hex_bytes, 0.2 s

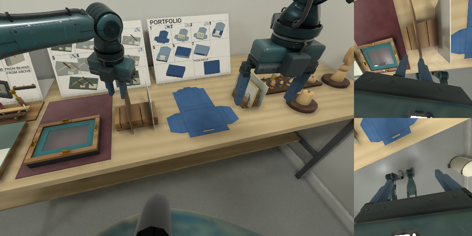R 196 233 303, 0 100 0, 99 0 10, 110. L -186 314 431, -14 98 13, 97 16 -19, 28. Base. Camera 489, 0 70 71, 100 0 0

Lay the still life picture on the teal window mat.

80080080080080080000090290B7CA77C78E662BF6800800800
